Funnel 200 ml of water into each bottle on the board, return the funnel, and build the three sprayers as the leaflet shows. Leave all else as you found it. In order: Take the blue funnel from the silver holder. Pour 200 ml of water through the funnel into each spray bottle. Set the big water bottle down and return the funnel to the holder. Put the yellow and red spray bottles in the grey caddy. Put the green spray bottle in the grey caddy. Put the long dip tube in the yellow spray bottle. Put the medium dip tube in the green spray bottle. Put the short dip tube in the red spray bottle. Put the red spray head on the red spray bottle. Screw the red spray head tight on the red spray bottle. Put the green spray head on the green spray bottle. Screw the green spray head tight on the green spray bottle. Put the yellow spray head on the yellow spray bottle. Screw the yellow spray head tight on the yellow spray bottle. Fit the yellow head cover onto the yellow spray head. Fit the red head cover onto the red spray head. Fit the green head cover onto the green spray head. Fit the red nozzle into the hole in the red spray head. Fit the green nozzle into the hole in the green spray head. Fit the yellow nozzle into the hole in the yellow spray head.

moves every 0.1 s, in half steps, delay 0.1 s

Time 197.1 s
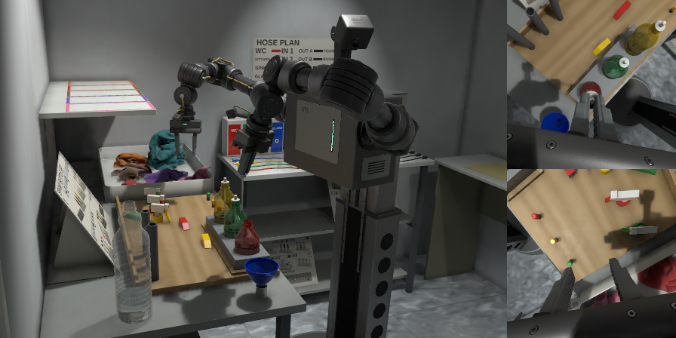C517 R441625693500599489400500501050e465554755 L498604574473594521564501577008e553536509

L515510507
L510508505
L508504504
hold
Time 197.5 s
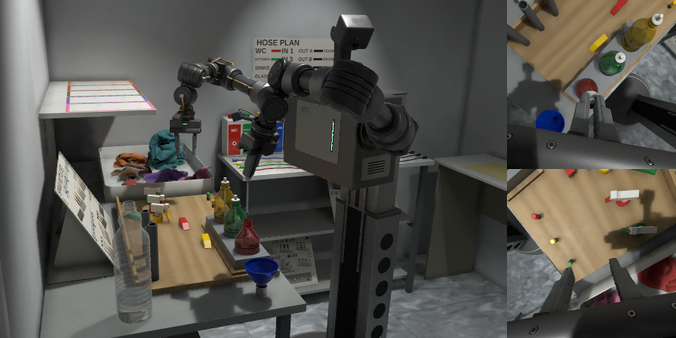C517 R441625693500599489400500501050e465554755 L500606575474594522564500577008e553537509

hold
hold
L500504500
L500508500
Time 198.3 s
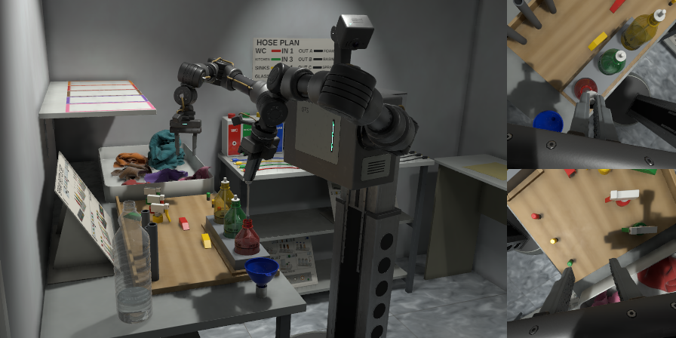C517 R441625693500599489400500501050e465554755 L500610575475594522565499576008e552539509

L500552500
L500558500
L501562502
L503562501e484538497
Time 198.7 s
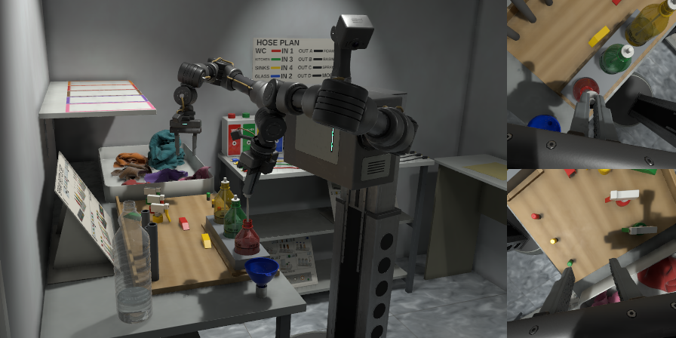C517 R441625693500599489400500501050e465554755 L500620575475594522565499576008e549546508

L503556501
L500548500
L500536500
L499524498
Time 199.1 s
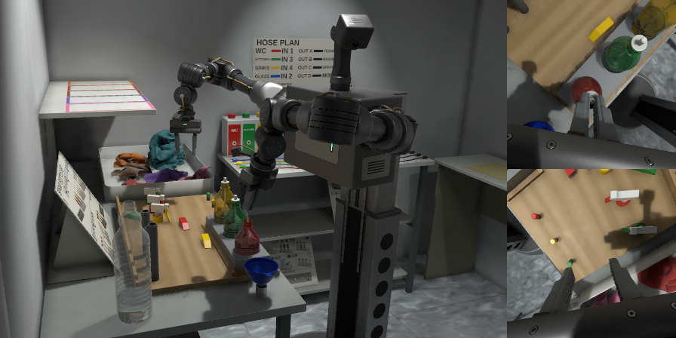C517 R441625693500599489400500501050e465554755 L500632575475594522565499576008e545555507

L501514497
L499510498
hold
hold
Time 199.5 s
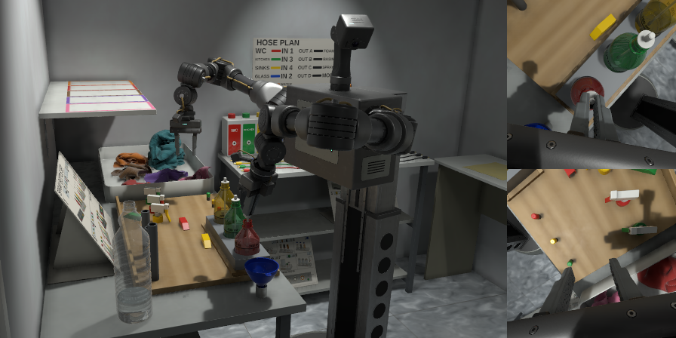C517 R441625693500599489400500501050e465554755 L500634575475594522565499576008e545557506

hold
hold
L502502499
L502504499
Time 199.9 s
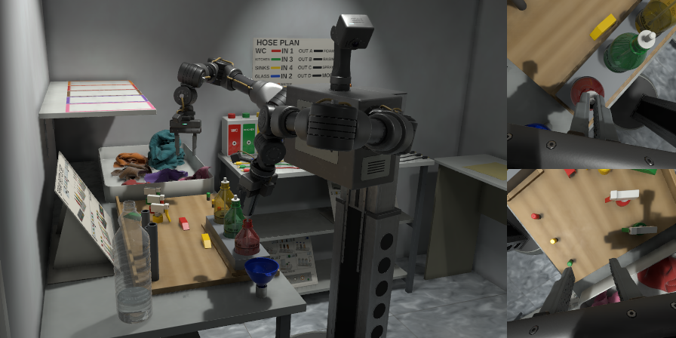C517 R441625693500599489400500501050e465554755 L500634575475594522565499576008e545557506

L500506500
L500508500
L499510498
L499510498
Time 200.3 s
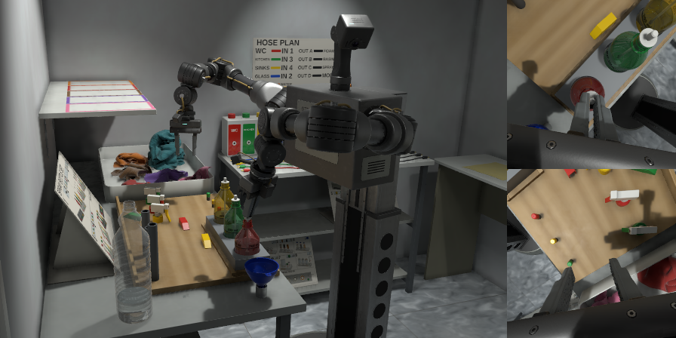C517 R441625693500599489400500501050e465554755 L500636575475594522565499576008e545558506

L499508498499500503500
L499508498
L499508498
L500508500
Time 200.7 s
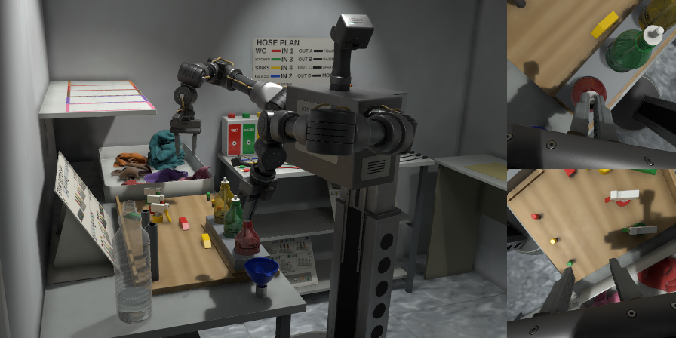C517 R441625693500599489400500501050e465554755 L500638575474594522565500576008e544560506

L500508500
hold
L500500500
hold
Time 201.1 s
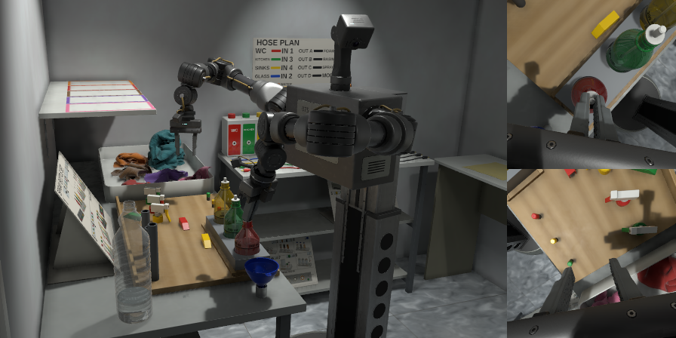C517 R441625693500599489400500501050e465554755 L500638575474594522565500576008e544560506

hold
hold
hold
hold
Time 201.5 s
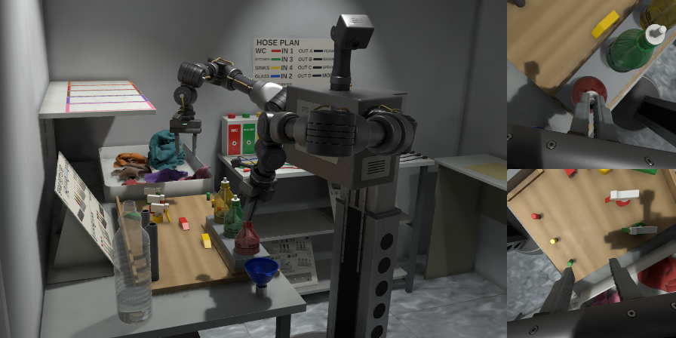C517 R441625693500599489400500501050e465554755 L500638575474594522565500576008e544560506

L500500500500500500522
hold
hold
hold
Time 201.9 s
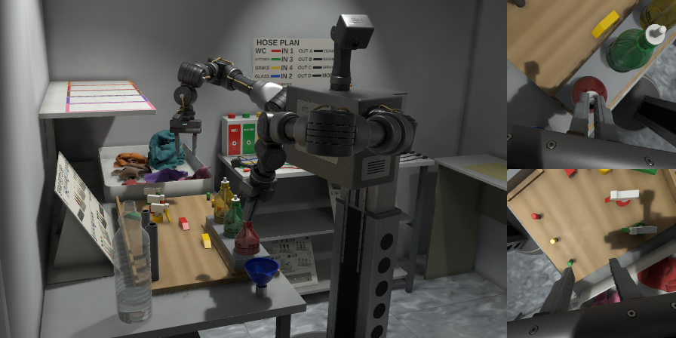C517 R441625693500599489400500501050e465554755 L500638575474594522565500576016e544560506

hold
hold
hold
hold
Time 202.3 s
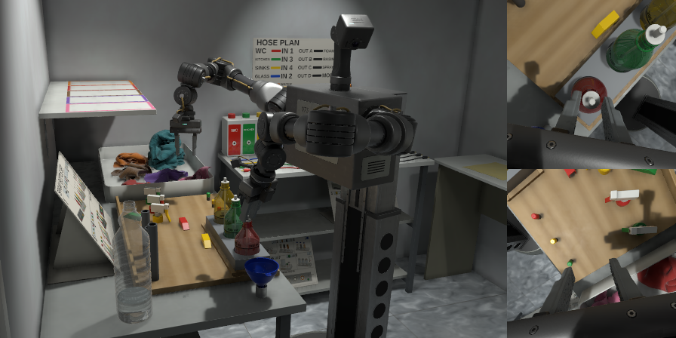C517 R441625693500599489400500501050e465554755 L500638575474594522565500576030e544560506

R500496500 L500496500
R500484500e500484500 L500484500e500484500
R500466500e500466500 L500466500e500466500
R502452499e500454500 L500452500e500452500
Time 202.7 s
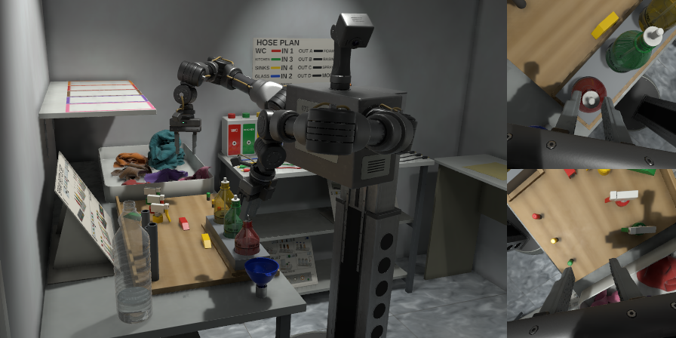C517 R441623693500599489400500501050e465553755 L500636575474594522565500576030e544559506

R502446499e500452500 L502446499e500448500
R502446499e500452500 L502448499e500450500
R500456500e500454500 L500458500e498456501
R500474500e500466500 L500474500e498470501
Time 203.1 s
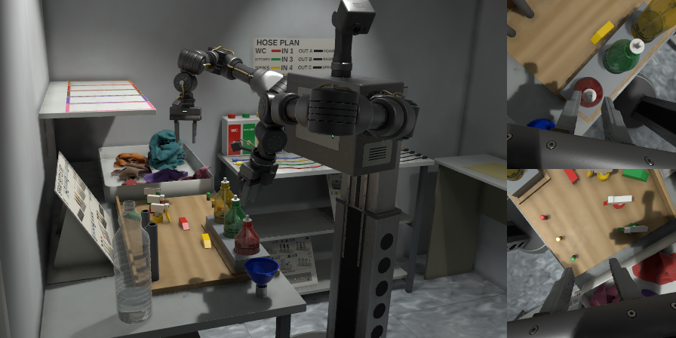C517 R441612693500599489400500501050e465543755 L500626575474594522565500576030e545549506

Le498488501
hold
hold
hold
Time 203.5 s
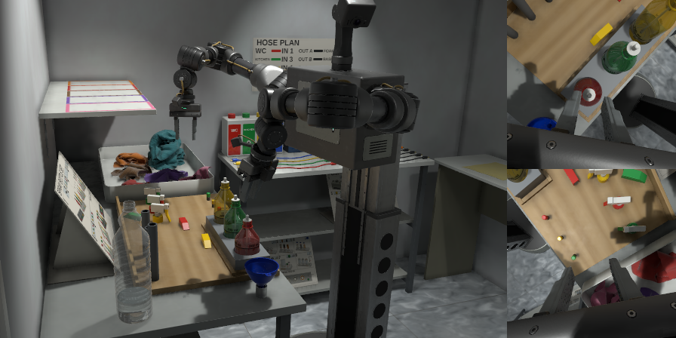C517 R441610693500599490400500501050e465539755 L500624575474594522565500576030e544545506

hold
B497500501
B485500506
B469500512
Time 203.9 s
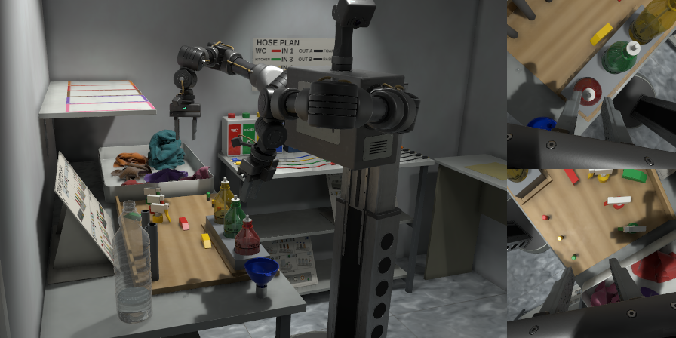C517 R441610693500599490400500501050e466539755 L500624575474594522565500576030e545545506

B456499518
B453499520
B456499518
B467500512
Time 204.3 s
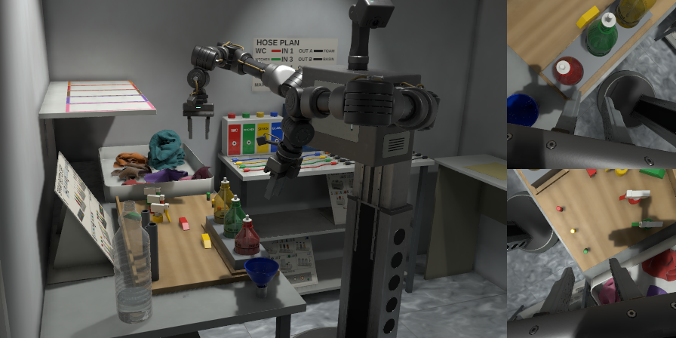C517 R455610697500599489400500496050e474539759 L520623581472594520561501579030e564545513

B484500506
hold
hold
hold
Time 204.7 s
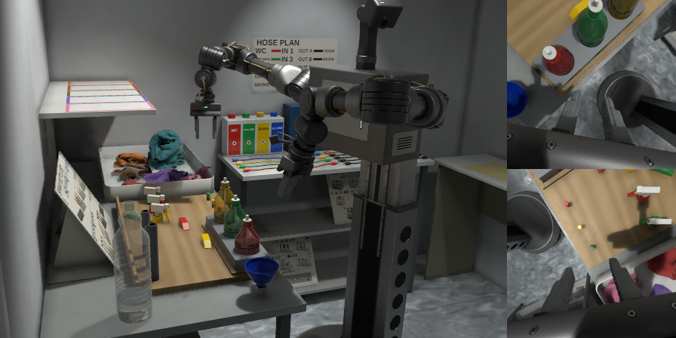C517 R458610697501599490400500494050e479539761 L525624583473594520559500580030e575545518

hold
hold
hold
hold
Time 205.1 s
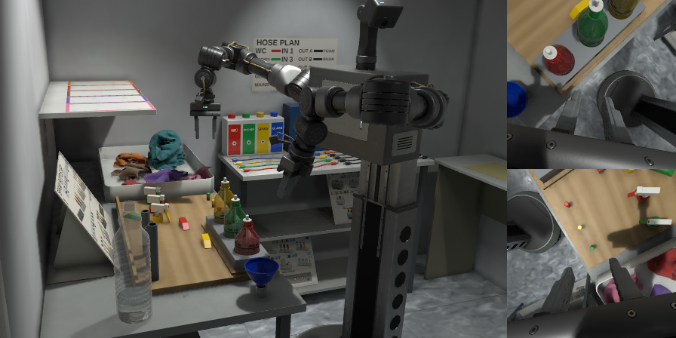C517 R459610698501599489400500494050e479539761 L526623583472594520560501580030e574545518

hold
hold
hold
R502500499500502500500
